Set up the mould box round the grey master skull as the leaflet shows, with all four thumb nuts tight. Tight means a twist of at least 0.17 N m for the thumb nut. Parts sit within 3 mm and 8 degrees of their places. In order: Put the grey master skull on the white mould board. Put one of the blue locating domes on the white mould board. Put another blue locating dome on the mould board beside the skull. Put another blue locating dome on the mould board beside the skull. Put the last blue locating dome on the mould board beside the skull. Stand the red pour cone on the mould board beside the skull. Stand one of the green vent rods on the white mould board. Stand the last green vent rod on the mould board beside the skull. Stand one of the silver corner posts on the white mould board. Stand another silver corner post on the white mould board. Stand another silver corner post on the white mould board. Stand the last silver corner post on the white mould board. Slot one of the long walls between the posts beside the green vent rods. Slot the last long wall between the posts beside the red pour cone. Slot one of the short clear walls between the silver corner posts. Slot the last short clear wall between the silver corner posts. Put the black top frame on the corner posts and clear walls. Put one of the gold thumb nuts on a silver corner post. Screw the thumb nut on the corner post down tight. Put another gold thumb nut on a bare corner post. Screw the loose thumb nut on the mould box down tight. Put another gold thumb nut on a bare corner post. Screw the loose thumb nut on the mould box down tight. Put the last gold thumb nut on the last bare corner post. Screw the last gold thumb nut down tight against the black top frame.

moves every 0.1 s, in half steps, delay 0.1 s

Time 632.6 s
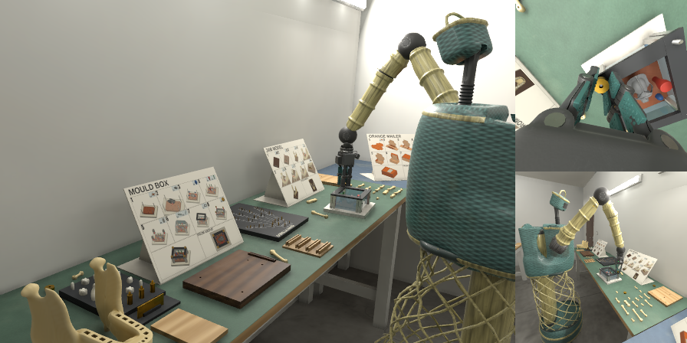C513 R612627780500600500527500404019e666465754

hold
R498500498500496500514
R498500498500488500511
R498500498500452500500
R500500498500414500500e550520546
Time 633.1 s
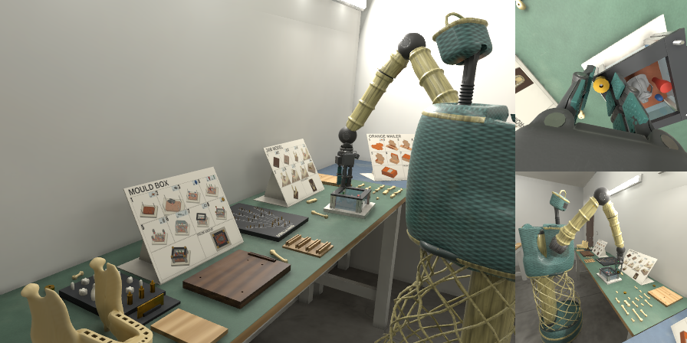C513 R611627780500600500531500405033e666465754

R502500500500396500500
R502500502498392500500e568532560
R500498500498392500500e568538560
R500500500500394500500e564542558
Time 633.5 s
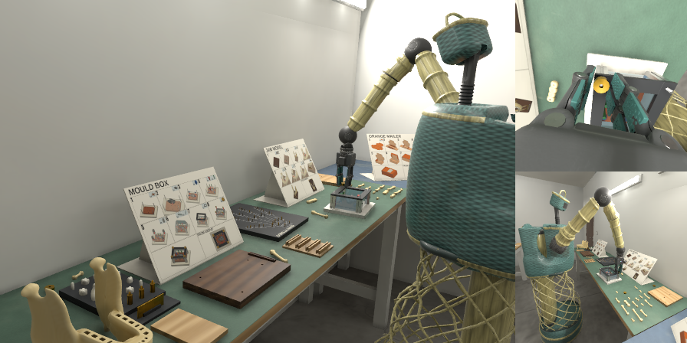C513 R612627780500600500586500450030e679471765

R500500500500394500500
R500500500500392500500e556546548
R500500500500392500500
R500500498498394500500e548548542
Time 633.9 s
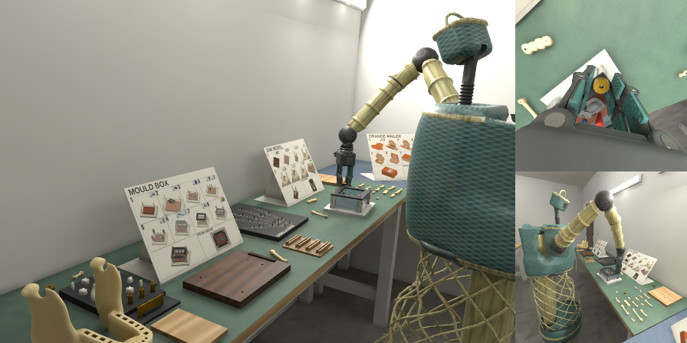C513 R611627780500600500596500529030e692480777

R498498498498392500500e546548540
R500500500500392500500e540544534
R500500500500392500500
R500500500500394500500e530540526
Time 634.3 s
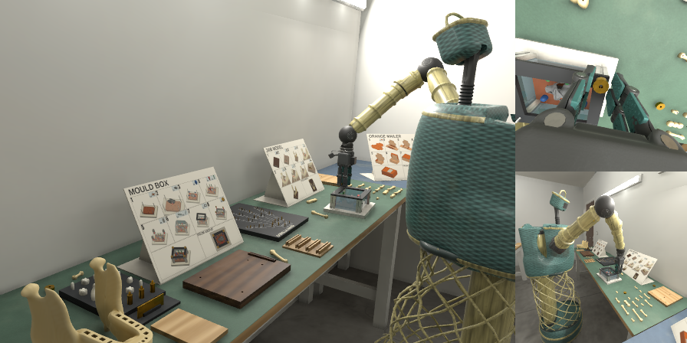C513 R612627780500600500535500594030e703492786

R500500498500394500500
R500500498500396500500e524536520
R500498500500398500500
R500500498500398500500e520532516
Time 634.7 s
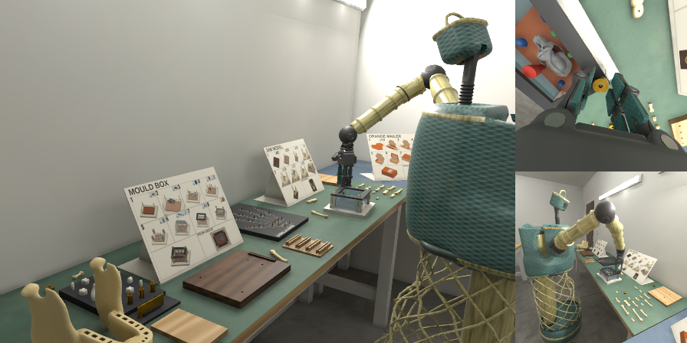C513 R612627780500600500466500594030e708498790

R498500498500396500500
R500500500500396500500e516530514
R500500500500398500500
R500500498498398500500e514526512
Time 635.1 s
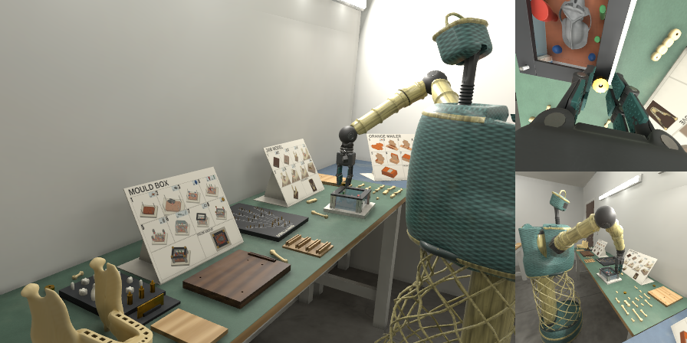C513 R612627780500600500406500533030e712506794

R500498498500398500500
R500500500500398500500e514526510
R500500500500396500500
R500500500500398500500e510522508
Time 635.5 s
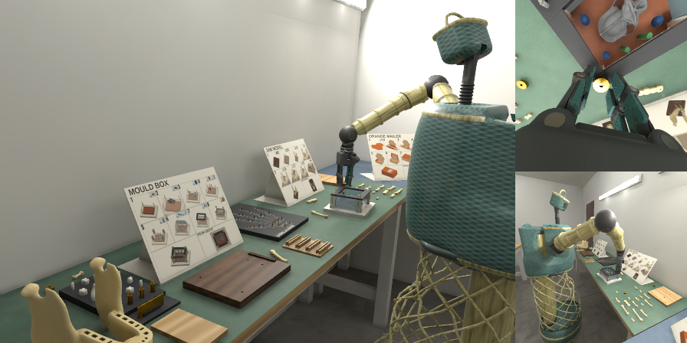C513 R612627780500600500406500466030e714510795

R498498498500398500500
R498500498500398500500e506518506
R500500498500414500500
R502500498500452500500
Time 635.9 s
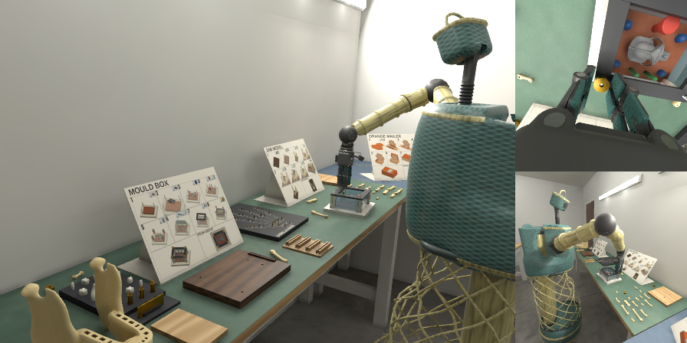C513 R611627780500600500457500410030e716513797

hold
hold
R498500500500502498469
R498500500500510498500
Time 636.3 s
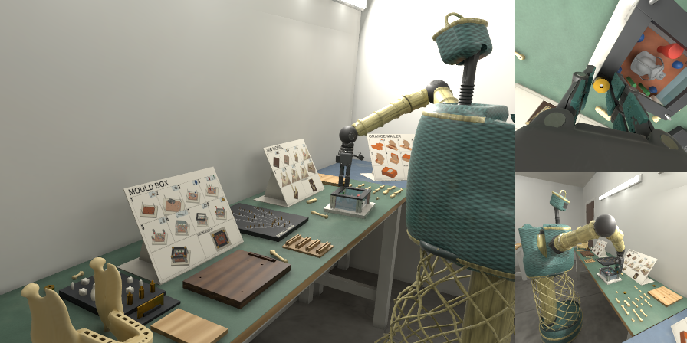C513 R612627780500600500476500403030e716514797

R500500498500544500500e500498500
R500500500500582502500
R500500500500600500500e492484494
R500500500502600500500e492484494
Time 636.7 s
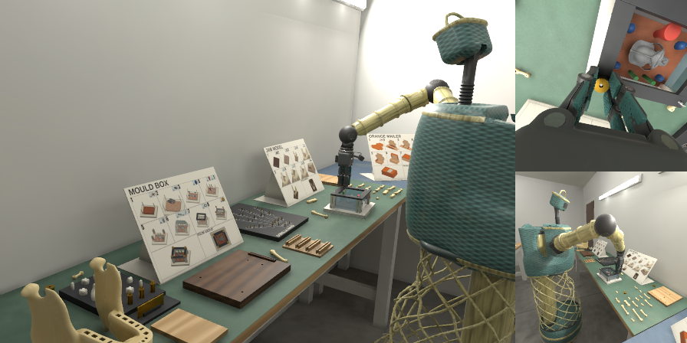C513 R612627780500600500446500416021e716513797

R500500500502600500500
R500498500500600500500e488480492
R498500500500602500500
R498500498500604500500e486478490
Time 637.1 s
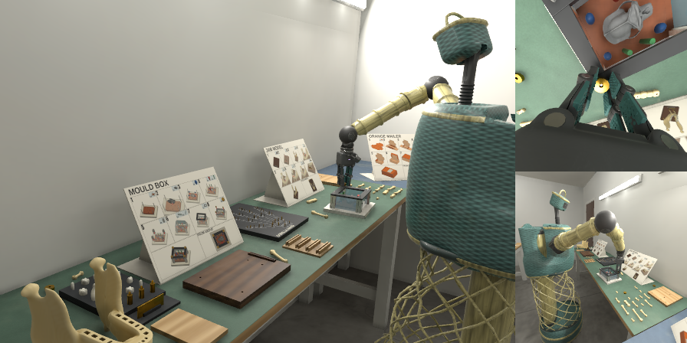C513 R612627780500600500403500476021e714509795

R498500498502604500500e488480490
R498500498502606500500
R498500500500606500500e482472488
R498500500500606500500
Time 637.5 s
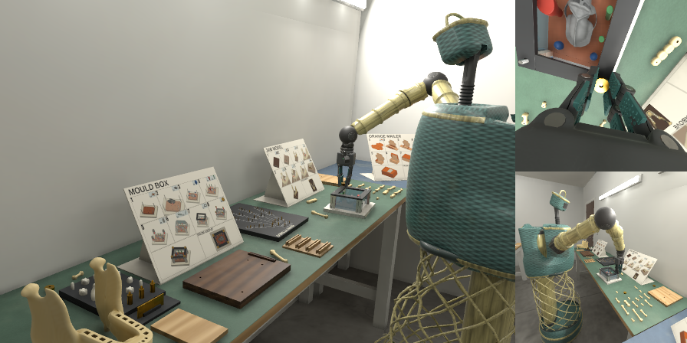C513 R612627780500600500415500552021e711504793

R498500500500604500500e478470484
R498500500500604500500e480472484
R498500500502606500500e478468482
R498500500502606500500
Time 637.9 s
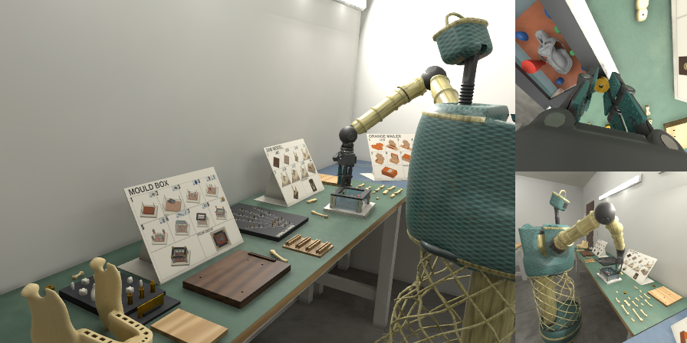C513 R612627780500600500488500599021e706496789

R498500500502604500500e468462476
R496500500502604500500
R498500500502604500500e462458470
R498500500502606500500
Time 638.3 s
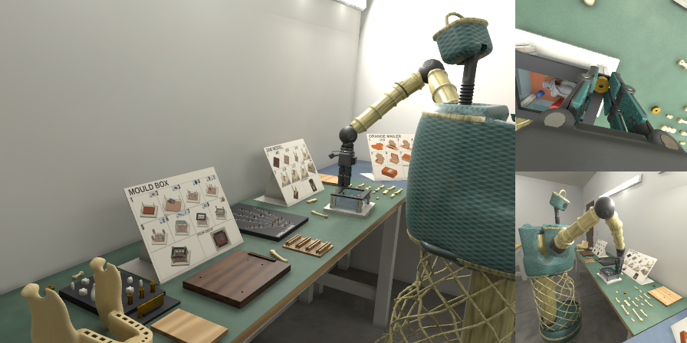C513 R612627780500600500554500584021e701490785

R498500500502606498500e454456462
R498500500502606498500
R498500500502606500500e446454454
R498500498502604498500
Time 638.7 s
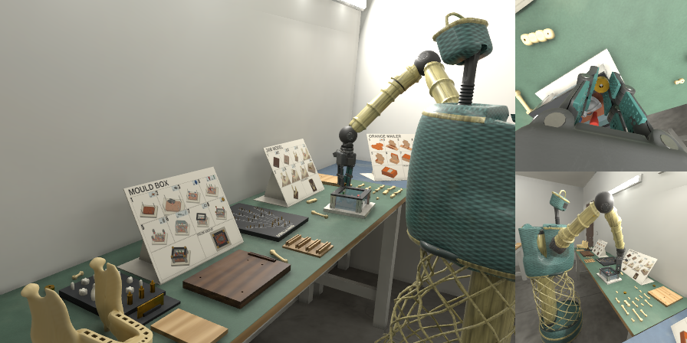C513 R612627780500600499598500519020e692480777

R498500498502604498500e436456446
R498500498502604498500
R498502498500604498500
R498502498500604498500e434470444
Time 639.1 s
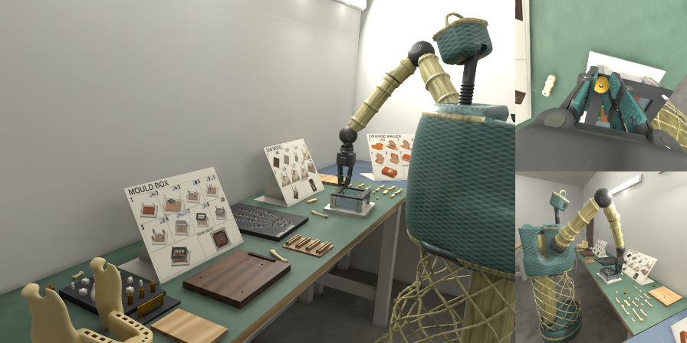C513 R612627780500600500576500435020e676469763

R498502498500604498500
R500502498500604498500e438478446
R500502496500604498500e440484448
R500502496500600498500
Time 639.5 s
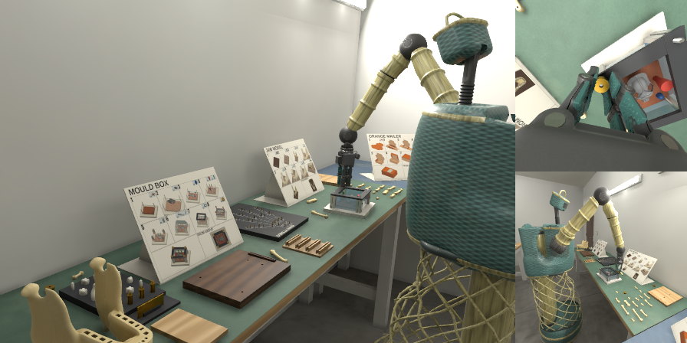C513 R612627780499600500517500401020e667465755

R498502496500568498500e458494466
R498502496500528498500
hold
hold
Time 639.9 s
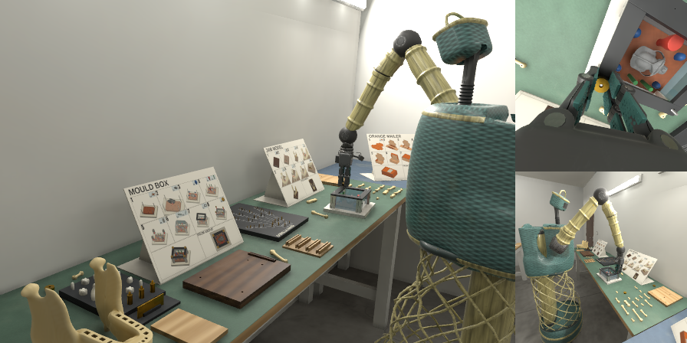C513 R612627780500600500466500406020e658463747

R500500500500500500500
hold
hold
hold
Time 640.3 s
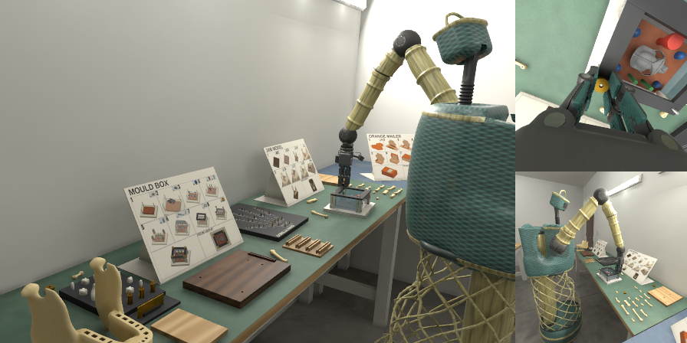C513 R612627780500600500465500406020e658463747

R498500498500496500514
R498502496500490500510e492500494
R498502496498458500500e502502504
R500500496500424500500e528506526
R502498500500406500500
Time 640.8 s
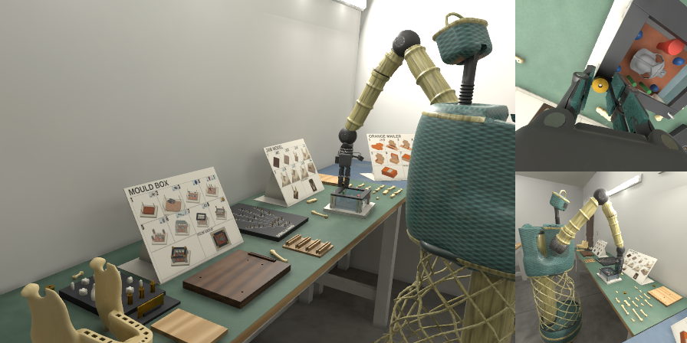C513 R611627780500600500479500402031e658464747

R502498502500402500500e554514550
R498500500500398500500
R500500500500398500500e558524554
R500500500500398500500
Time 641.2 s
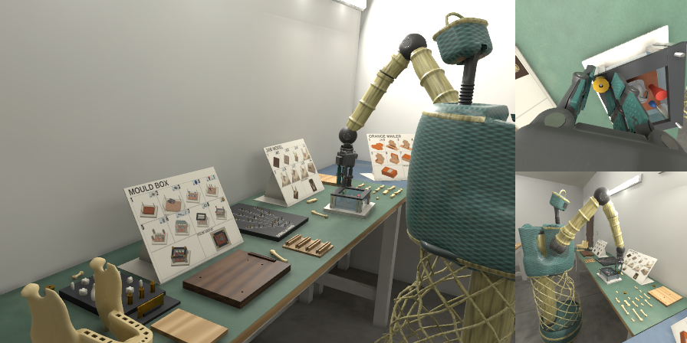C513 R612627780500600500551500414031e669466757

R500500500498398500500e562534558
R500500500498398500500e564540558
R500500500500398500500e562542554
R500498498500398500500
